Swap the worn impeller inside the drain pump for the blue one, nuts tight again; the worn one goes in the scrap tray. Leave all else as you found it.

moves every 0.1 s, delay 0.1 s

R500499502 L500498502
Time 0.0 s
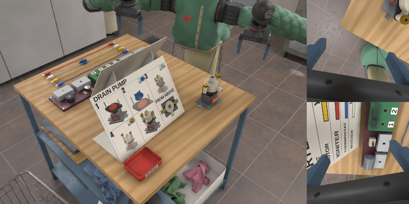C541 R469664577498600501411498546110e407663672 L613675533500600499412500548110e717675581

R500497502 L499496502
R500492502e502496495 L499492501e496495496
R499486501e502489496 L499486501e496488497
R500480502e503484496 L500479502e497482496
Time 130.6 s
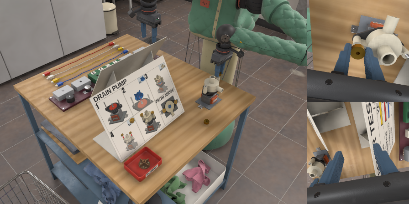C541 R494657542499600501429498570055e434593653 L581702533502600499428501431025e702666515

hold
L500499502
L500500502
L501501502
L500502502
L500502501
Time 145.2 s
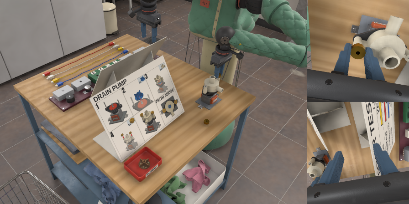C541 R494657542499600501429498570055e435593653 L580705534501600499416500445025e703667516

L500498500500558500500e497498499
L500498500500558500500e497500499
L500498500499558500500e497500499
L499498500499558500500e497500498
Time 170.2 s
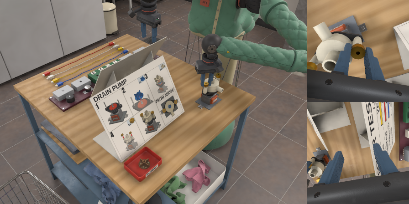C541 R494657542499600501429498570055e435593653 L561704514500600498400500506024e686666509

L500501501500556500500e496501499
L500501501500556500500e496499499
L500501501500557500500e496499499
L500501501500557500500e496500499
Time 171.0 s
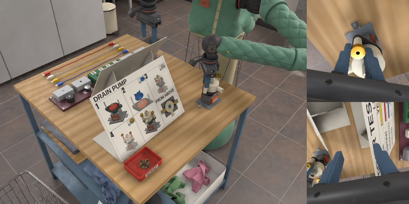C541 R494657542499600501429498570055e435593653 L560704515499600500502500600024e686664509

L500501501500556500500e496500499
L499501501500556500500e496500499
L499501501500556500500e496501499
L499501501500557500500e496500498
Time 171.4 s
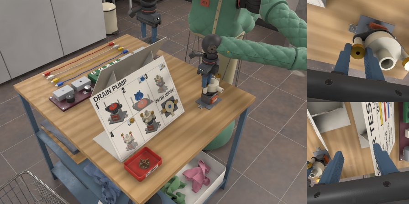C541 R494657542499600501429498570055e434592653 L560704516499600501581500559024e686663509

L500501501500556500500e496499498
L500501501500557500500
L500501501500556500500
L500501501500556500500
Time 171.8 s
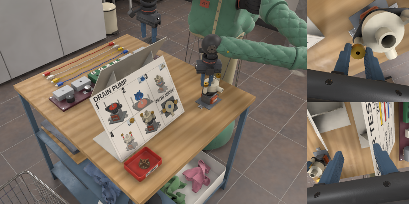C541 R494657542499600501429498570055e435593653 L561704516500600502598500482024e686662508

L500501501500556500500e496500499
L500501501500556500500e496498499
L499500501500555500500e496500499
L499501501500552500514e496502499
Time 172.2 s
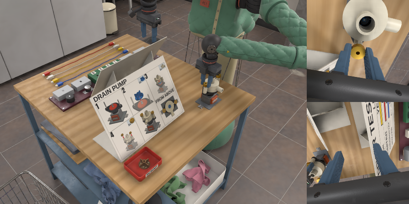C541 R494657542499600501429498570055e434593653 L562704516502600501556500417024e686660508

L499501501500536500509e496502499
L499501501500511500500e496503499
L500500502500480500500e497503499
L500498503500457500500e497504499
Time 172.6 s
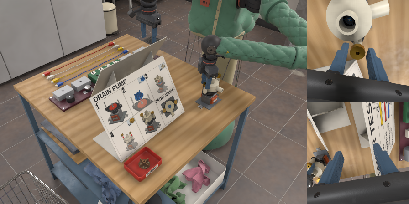C541 R494657542499600501429498570055e434592653 L562705516502600501539500408033e686660508

L500497502500445500500e496504499
L500497502499443500500e496504499
L501498501499443500500e496505499
L500499501500443500500e496506499
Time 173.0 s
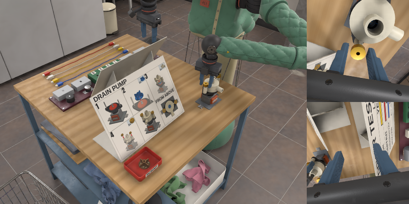C541 R494657542499600501429498570055e434592653 L562705516501600501590500456033e686661509

L500499501500443500500e495505499
L499498502500442500500e495504499
L500498502500442500500
L500498502500442500500
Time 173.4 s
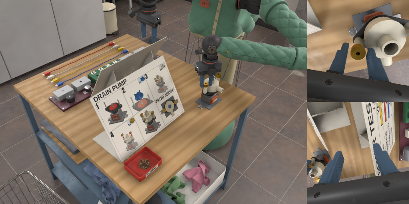C541 R494657542499600501429498570055e435593653 L561705516499600502593500536033e687662509

L500499501500442500500
L500498501500442500500e495503499
L500498501500444500500
L499498502500443500500
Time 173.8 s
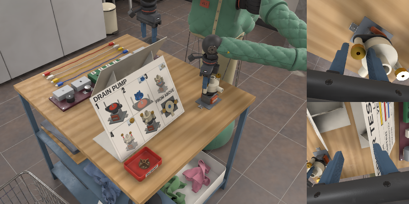C541 R494657542499600501429498570055e435593653 L560705515498600500525500597033e687664509

L499498502500443500500
L500499502500443500500
L500499501500443500500e495504500
L500498501500444500500e495502499
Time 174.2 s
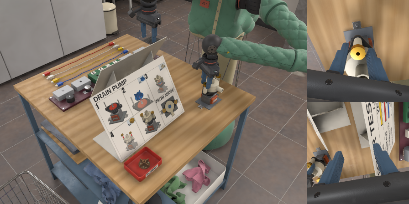C541 R494657542499600501429498570055e435593653 L560705514499600499445500583033e686666509

L500498502500443500500e495503499
L500499502500444500500e495507499
L500497501500443500500e495505500
L500499501500443500500e495506500
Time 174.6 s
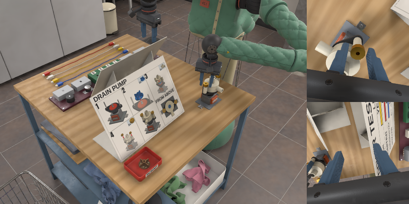C541 R494657542499600501429498570055e435593653 L561705514500600498401500516033e686666509

L500499502500442500500e495506500
L500499502500443500500e495507499
L500497502500443500500e495506499
L499498501500447500486e495506499
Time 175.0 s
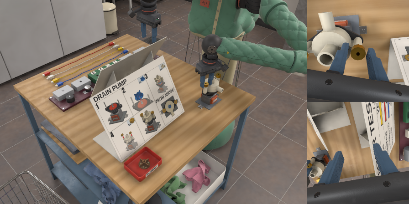C541 R494657542499600501429498570055e435593653 L562705515501600499422500437033e686668509

L499498501500466500500
L500499502500485500500
hold
hold
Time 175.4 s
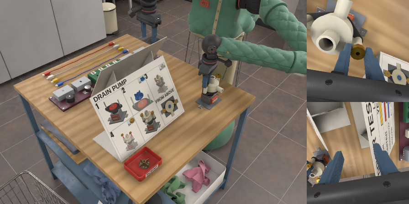C541 R494657542499600501429498570055e435593653 L562705515501600500446501416025e686669509

hold
L500498502499500500493
L500498502499500500504
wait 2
L500498502500524500500
L500498502500547500500
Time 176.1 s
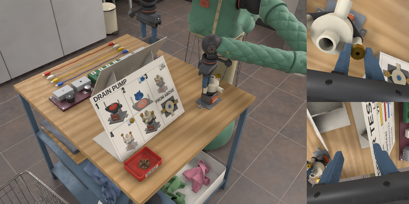C541 R494657542499600501429498570055e435593653 L562705515501600499437500423024e686668509

L500498502500557500500e496498499
L500498502500558500500e496497499
L500498502500557500500e496497498
L500498502500558500500e496499498
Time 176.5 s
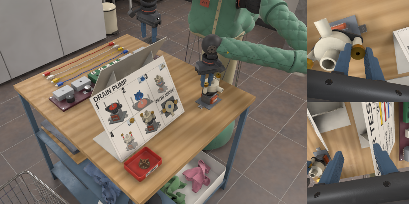C541 R494657542499600501429498570055e434593653 L561705514500600499400500496024e686667509

L500498501500557500500e496499499
L500499501500557500500e496499499
L500499501500557500500e496499499
L500499501500556500500e496499498
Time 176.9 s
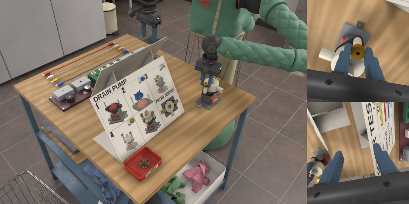C541 R494657542499600501429498570055e434592653 L561705514499600499423500564024e686665509

L499499501500557500500
L499499501500558500500
L500499501500558500500
L500499501500557500500e497498499
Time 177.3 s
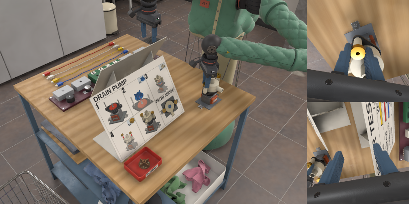C541 R494657542499600501429498570055e435593653 L560705515499600500506500600024e686665509

L500499501500556500500e497497499
L500499501500556500500e497498499
L500499501500557500500e496500499
L500499501500558500500e496500499
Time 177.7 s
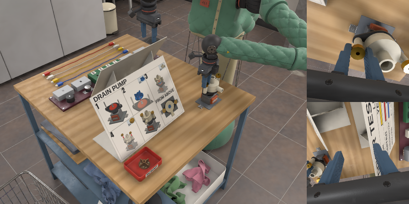C541 R494657542499600501429498570055e434592653 L560705516499600501577500564024e686663509

L500499501500558500500e496499498
L500499501500557500500
L500499501500558500500
L500499501500557500500
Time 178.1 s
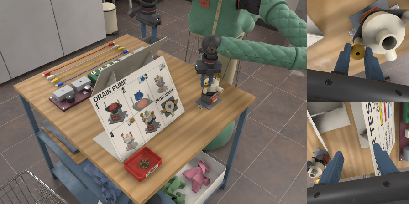C541 R494657542499600501429498570055e435593653 L561705517500600502600500495024e687662509

L500499501500557500500e495499499
L499499501500556500500e495499499
L499499501500557500500e495498498
L499499501500555500515
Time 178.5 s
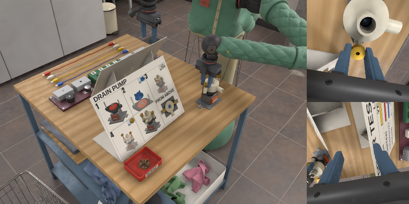C541 R494657542499600501429498570055e434593653 L562705516501600501555500416024e687660508

L500499501500534500510
L500499501500510500500
L500499501500480500500
L499498502499456500500
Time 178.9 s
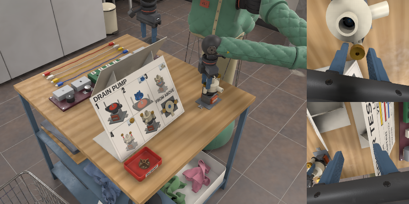C541 R494657542499600501429498570055e435593653 L562705516502600501532501405034e687660508

L499497502499445500500e495503499
L500497502500443500500e496502499
L500498502500443500500e496504499
L500499502500443500500e495506499
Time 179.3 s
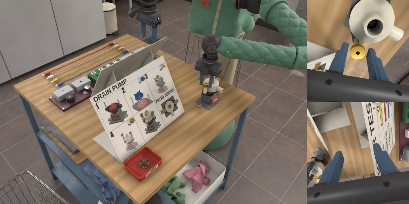C541 R494657542499600501429498570055e435593653 L562705516500600502594500465034e687661509

L499498501500443500500e495505499
L500499501500443500500e495505500
L500499502500443500500e495505500
L500498502500443500500e495505499
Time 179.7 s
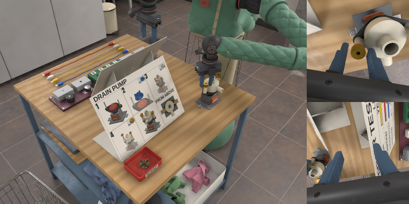C541 R494657542499600501429498570055e434592653 L561705516499600501588500547034e687662509

L500499502500444500500e494506499
L500498501500443499500e494506499
L500497501500443500500e494503499
L500499502500442500500
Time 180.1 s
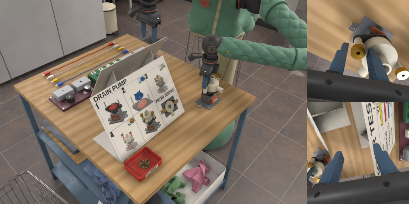C541 R494657542499600501429498570055e435593653 L560705515499600501536500593034e687663509

L500499502500442500500
L499497501500442500500
L500498501500444500500e495504500
L500498501500444500500e495502499
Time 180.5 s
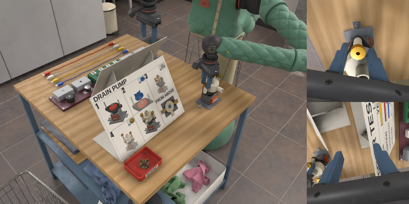C541 R494657542499600501429498570055e435593653 L560705514499600499445500584034e686665509

L500498502500443500500
L500499502500442500500
L499497501500443500500
L500499501500443500500
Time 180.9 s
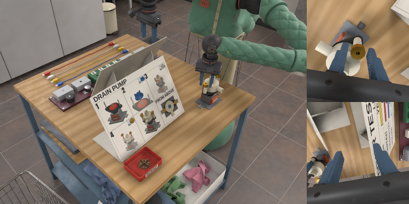C541 R494657542499600501429498570055e435593653 L561705514500600499401500516034e686667509

L500499502500442500500e495504500
L500498502500442500500e495503500
L500498502500443500500e495504499
L500499502500446500485e495507499
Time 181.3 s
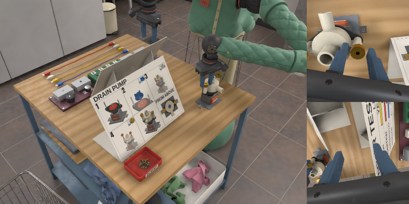C541 R494657542499600501429498570055e434592653 L562705514501600499416500445034e686667509

L500498501500466500500
L499497501500485500500
L500499502
hold
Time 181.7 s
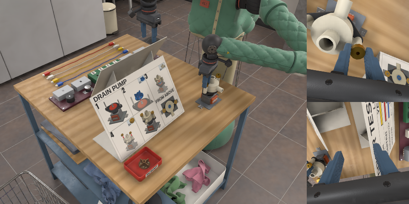C541 R494657542499600501429498570055e435593653 L562705515501600500446500416025e686668509

hold
L500499502500500500492
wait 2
L499499502499524500500
L499499501499547500500
L499499502500556500500e496498499
L499500502500556500500e496497499
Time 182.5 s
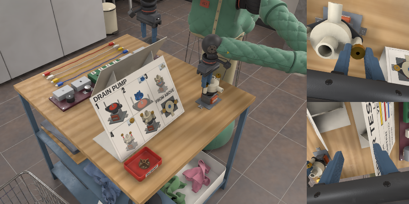C541 R494657542499600501429498570055e435593653 L562705514501600499421500438025e686668509

L499500502500557500500e496497498
L500500501500558500500e496498498
L500500502500558500500
L500500502500557500500
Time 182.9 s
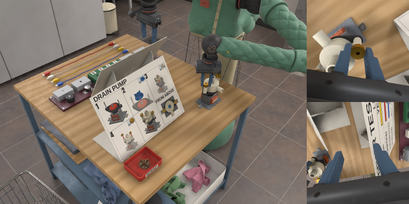C541 R494657542499600501429498570055e435593653 L561705514500600499401500516025e686666509

L500500502500557500500
L500500502500558500500e496499499
L500500502500557500500e496498499
L500500502500557500500e496498499
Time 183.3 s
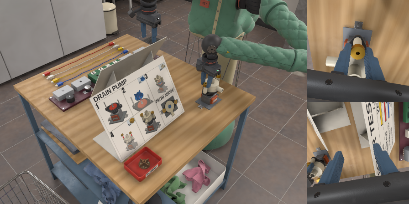C541 R494657542499600501429498570055e435593653 L560705514499600499446500584025e686665509

L500500502500557500500e496499499
L500500502500557500500
L500499501500557500500
L500499501500557500500
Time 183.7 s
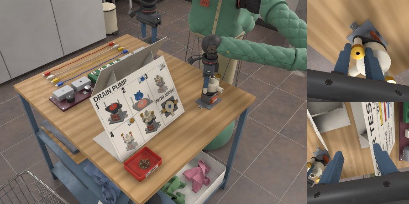C541 R494657542499600501429498570055e434592653 L560705516499600500535500594025e686664509

L500499501500557500500e496499498
L500500501500557500500e496497498
L500499501500557500500e496499499
L500499501500556500500e496500499
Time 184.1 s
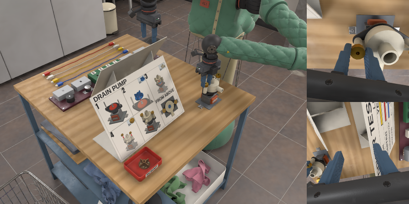C541 R494657542499600501429498570055e435593653 L561705516499600501589500545025e686662509

L500499501500558500500e496500499
L500499501500557500500e496500499
L499499501500558500500e496499498
L499499501500557500500e496500498
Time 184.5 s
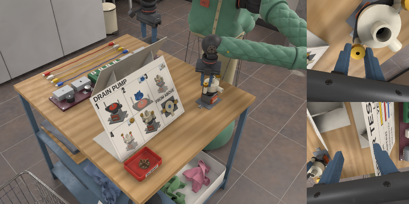C541 R494657542499600501429498570055e435593653 L562705517501600502589500455025e687661509

L499499501500557500500e496502499
L500499501500553500514e496500499
L500499501500534500509e496500499
L500499501500511500500
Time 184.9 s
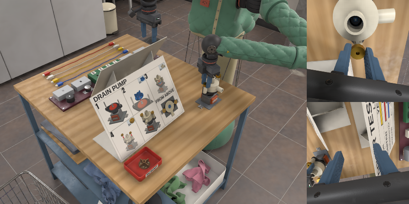C541 R494657542499600501429498570055e434592653 L562705516502600501539500408025e687660508

L499498501500480501500
L500499502500456500500
L500498502500444500500
L499498502499442500500e495503498
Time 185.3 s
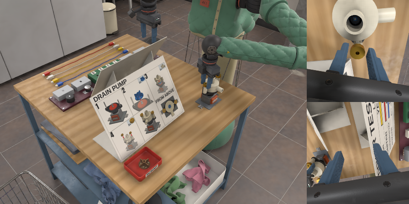C541 R494657542499600501429498570055e434592653 L562705516501600502555501417034e687661509

L499499501499443500500e495501498
L500498501500444500500
L500497501500443500500
L500498502500443500500
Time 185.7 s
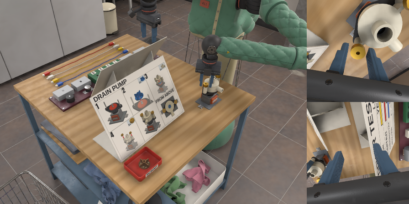C541 R494657542499600501429498570055e435593653 L561705516500600502600500496034e687662509

L499499502500443500500
L499499502500444500500e494503499
L499499502500443500500e495502499
L500498502500442500500e495503499
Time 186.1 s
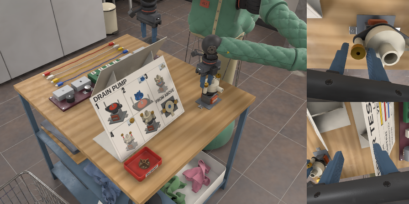C541 R494657542499600501429498570055e435593653 L560705516498600501570501571034e686663509

L501499501500443500500e495506500
L500498501500444500500e495506499
L500498501500443500500e495505499
L500499501500443500500e495507499
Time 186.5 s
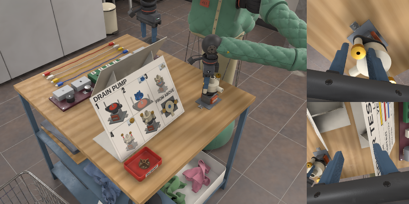C541 R494657542499600501429498570055e435593653 L560705515498600499494500600034e686664509

L499498501500443500500e495505499
L500499502500442500500e495506500
L500498502500442500500e495506500
L500498502500444500500e495505499
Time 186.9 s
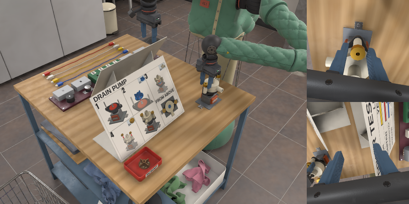C541 R494657542499600501429498570055e434592653 L561705514499600499422500562034e686665509

L500500502500444500500e495506499
L500498501500443500500e495506500
L500498501500443500500e495506500
L500499502500444500500e495506499
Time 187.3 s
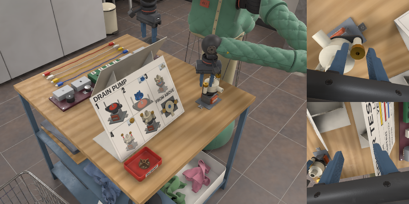C541 R494657542499600501429498570055e434592653 L562705514501600499401500484034e686667509

L500498502500443500500e495507499
L499497502500446500485e495506500
L499498501499465500500
L500499501499486500500
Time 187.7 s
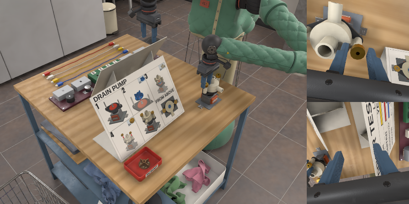C541 R494657542499600501429498570055e435593653 L562705515501600500435501424034e686668509

L500500501500496500500
hold
L500499501500501500492
hold
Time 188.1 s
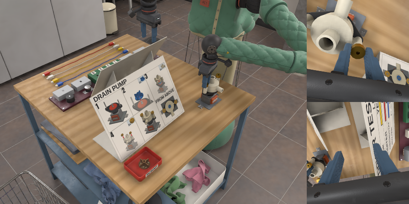C541 R494657542499600501429498570055e434592653 L562705515501600500446500416025e686669509

hold
hold
L500500501500523500500
L500500501500546500500
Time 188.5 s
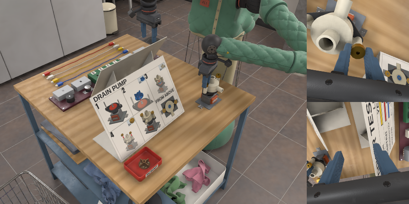C541 R494657542499600501429498570055e434592653 L562705515501600499436500423025e686669509

L500500501500557500500e497498498
L500500501500559500500e497497498
L500500501500559500500e497498498
L500500501500558500500e497499499
